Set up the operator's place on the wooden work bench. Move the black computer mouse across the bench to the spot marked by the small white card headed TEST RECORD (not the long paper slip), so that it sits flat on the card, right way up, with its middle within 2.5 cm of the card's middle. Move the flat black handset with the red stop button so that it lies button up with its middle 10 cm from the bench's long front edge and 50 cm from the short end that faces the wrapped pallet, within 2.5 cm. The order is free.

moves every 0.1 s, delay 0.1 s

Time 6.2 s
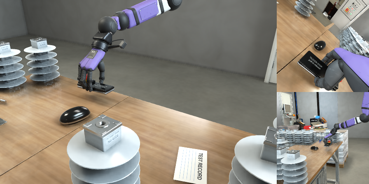C526 R457598461500600501445501417049t515514622i521578623m504578623r487578620l472575608e533522530

R509525488
R502518496
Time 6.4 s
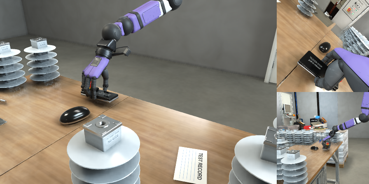C526 R459604458500600501445501417049t515514622i521578623m504578623r487578620l472575608e532522528

R499509500
hold
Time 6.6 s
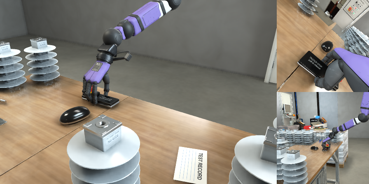C526 R459606458500600501445501417049t516514622i521578623m504578623r487578620l472575608e531522528

hold
hold
Rt499511498i500496500m500495499r500498500l501500500
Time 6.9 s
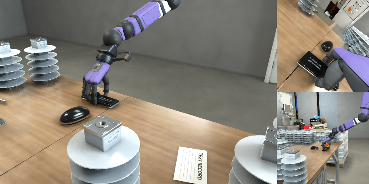C526 R459606458500600501445500417049t515514622i521578623m504578623r487578620l472575607e531522528

Rt501500500i499500500m500499500r500499500l500499500
Rt500498500i500501500m500501500r500502500l500501500
Rt500497500i500502500m500503500r500503500l500503500
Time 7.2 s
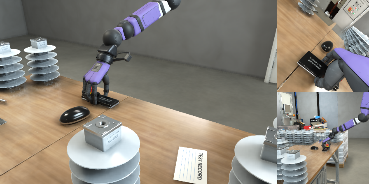C526 R459606458500600501445500417050t516514622i521579623m504579623r487579620l473575607e531522528

Rt499497500i500504500m500504500r500504500l500505499
Rt499493500i500508500m500508500r500508500l500510498
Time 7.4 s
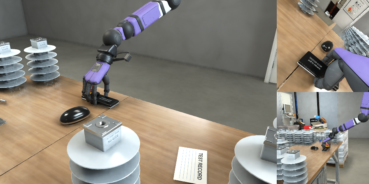C526 R459606458500600500445500417054t516511622i521580623m504581623r487581620l473577607e531522528

Rt500489500i500512499m500513500r500513500l500514496
Ri500510499r500511500
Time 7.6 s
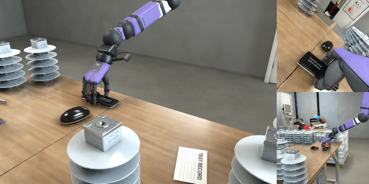C526 R459606458500600500445500417060t515509623i521584623m504584623r487584620l473581607e531522528

Rt500496499l500508497
hold
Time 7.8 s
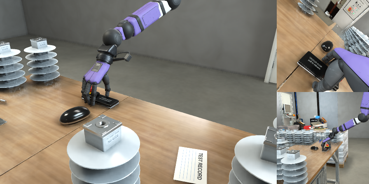C526 R459606458500600500445500417077t516501622i521593622m504593623r487593620l473591603e531522528

hold
hold
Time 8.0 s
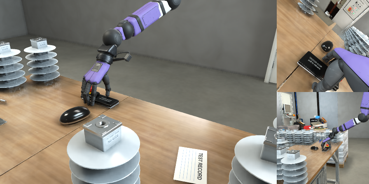C526 R459606458500600500445500417078t515501622i521594622m504594623r487594620l473594602e531522528

R500490500
R500471500
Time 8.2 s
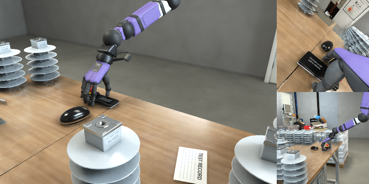C526 R459606458500600501445501417078t515501622i521594622m504594623r487594620l473594602e531522528

R500460500
R500460500
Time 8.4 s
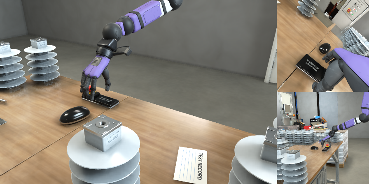C526 R459596458500600500445500417078t515501622i521594622m504594623r487594620l473594602e534522530

R500471500
R499485500
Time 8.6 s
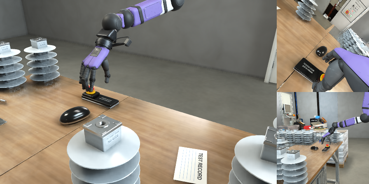C526 R459589458500600500445500417078t515501622i521594622m504594623r487594620l473594602e535523531

R500495500
hold
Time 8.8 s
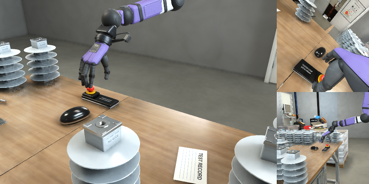C526 R459588458500600501445500417078t515501622i521594622m504594623r487594620l473594602e535523531

hold
hold
B504500500
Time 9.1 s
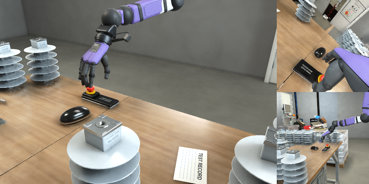C526 R459588458500600501445501417078t515501622i521594622m504594623r487594620l473594602e535523531

B515500500
B530500500
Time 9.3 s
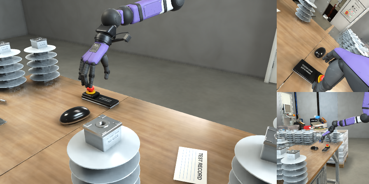C526 R458588456500600501445501417078t515501622i521594622m504594623r487594620l473594602e534523529

B543500499
B553500499
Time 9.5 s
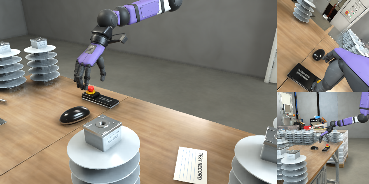C526 R453588449500600500445500417078t515501622i521594622m504594623r487594620l473594602e529523522

B558500500
B557500500
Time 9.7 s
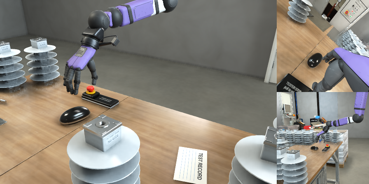C526 R446588438500600500445500417078t515501622i521594622m504594623r487594620l473594602e522523511

B551500499
B541500499
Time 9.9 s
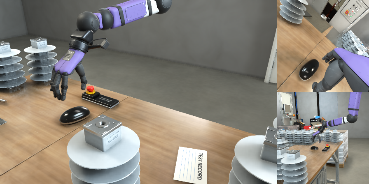C526 R439588429500600500445500417078t515501622i521594622m504594623r487594620l473594602e515523502

B528500500
B512500500
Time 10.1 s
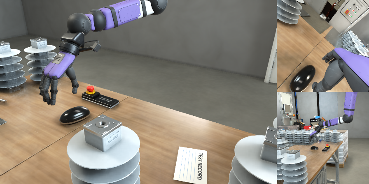C526 R435587424500600500444500417078t515501622i521594622m504594623r487594620l473594602e513523498

hold
hold
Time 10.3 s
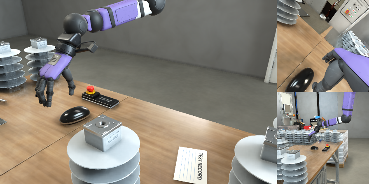C526 R434588423500600501444501417078t515501622i521594622m504594623r487594620l473594602e511523496

R503501501500491500500 B501500500
R506503502500482500500
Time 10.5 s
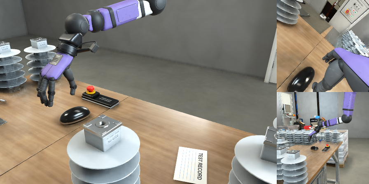C526 R435588423500600501446501416078t515501622i521594622m504594623r487594620l473594602e511523496

R506504502500475500500
R508504503500470500500
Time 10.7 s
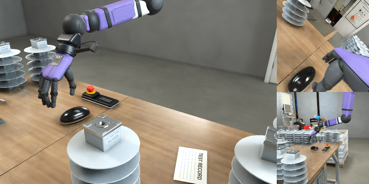C526 R437589423500600501465501406078t515501622i521594622m504594623r487594620l473594602e506522495

R507503503500468499500
R508503503500467499500
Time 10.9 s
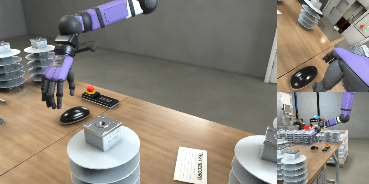C526 R438589423499600501482500402078t515501622i521594622m504594623r487594620l473594602e503521494

R508504503500467499500
R508504503500469499500
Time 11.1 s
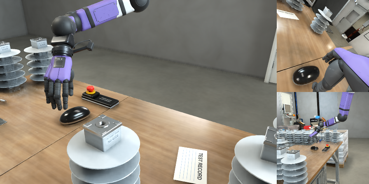C526 R440591424499600500512500401078t515501622i521594622m504594623r487594620l473594602e491518491

R507503502500475499500
R506502502500482499500
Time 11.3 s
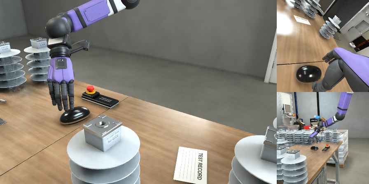C526 R442591425499600500531500405078t515501622i521594622m504594623r487594620l473594602e484515489

R505502502500489499500
hold
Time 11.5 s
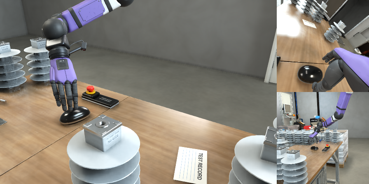C526 R443592425500600500540500408078t515501622i521594622m504594623r487594620l473594602e481513488

hold
hold
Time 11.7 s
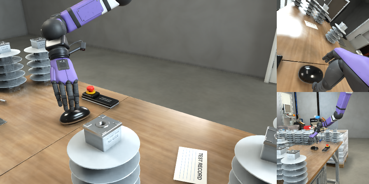C526 R443592425500600500540500409078t515501622i521594622m504594623r487594620l473594602e481513488

R502512505500497500500t500492500i500507498m500508499r500508500l499506497
R503525509500496500500
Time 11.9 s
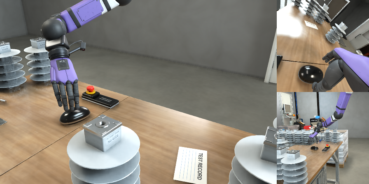C526 R443592425500600500541500409079t515501622i521594622m504595623r487595620l472594602e481513488

R503530507m500506500
R501528502500499500500
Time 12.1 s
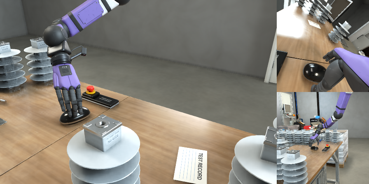C526 R444600428500600500544500410092t515494622i521600620m504602623r487602620l472599600e479512488

R500521500
R500513501
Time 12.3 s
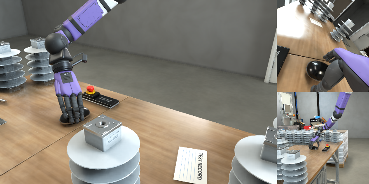C526 R444605428501600500544500410093t515493622i521601620m504602623r487602620l472600599e477511487

R500506500
hold
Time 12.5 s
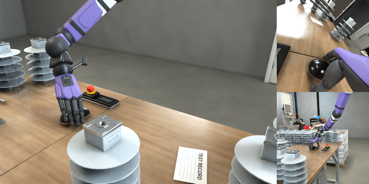C526 R444607428500600500544500410093t515493622i521601620m504602623r487602620l472600599e476510486

R500501500
hold
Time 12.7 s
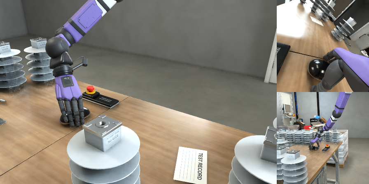C526 R444607428500600500544500410093t515493622i521601620m504602623r487602620l472600599e476510486

hold
Rt500506500i500496501m500496500r500497500l500497502
Rt500513501i500489503m500489500r500489500l501491504
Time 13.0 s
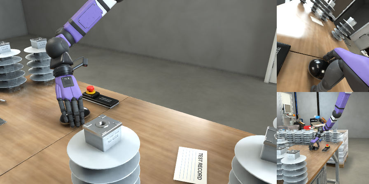C526 R444607428500600500544500410093t515493622i521601620m504602623r487602620l472600599e476510486

Rt500513501m500489500l501491504
R500500500t500512500i500491502m500489500r500490499l500492503
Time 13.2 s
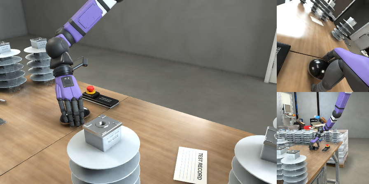C526 R444607428500600500544500410084t515498622i521596621m504598623r487598620l472596601e476510486

Rt500510500i500489501m500489500r500490499l500493503
R501501500500500500500t500509500i500489501m500488500r500489500l500493502
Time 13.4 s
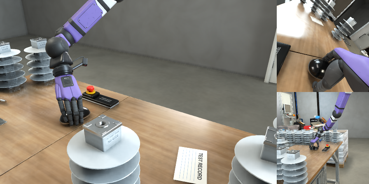C526 R444607428500600500544500410071t515504622i521590623m504590623r487591620l472590604e476510486

Rt500508500i500497500m500495500r500495500l500493502
Rt500502500i500501500m500499500r500499500
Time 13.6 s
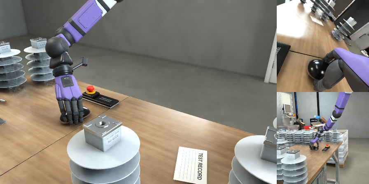C526 R444607428500600500544500410060t515508622i521582623m504583623r487584619l472585606e476510486

Rt501517498i500494500m500497499r501498500
Rt502530494i500485499m500492498r501496500
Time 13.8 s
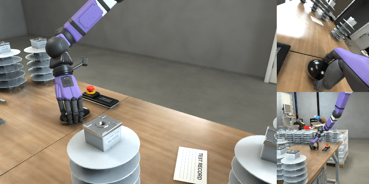C526 R444607428500600500544500410060t515508622i521583623m504583623r487584619l472582606e476510486

Rt502534492i500483499m500490498r501495500
R501500500t501535491i499479498m501485498r500494500l500499500
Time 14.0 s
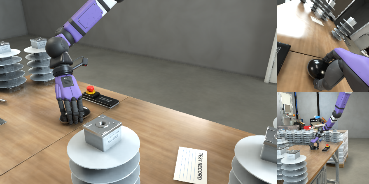C526 R444607428500600500544500410057t516511622i521582623m504583623r487584619l472581606e476510486

R501497500t501535490m501484497l500496501
R501492500i499479497r501494500
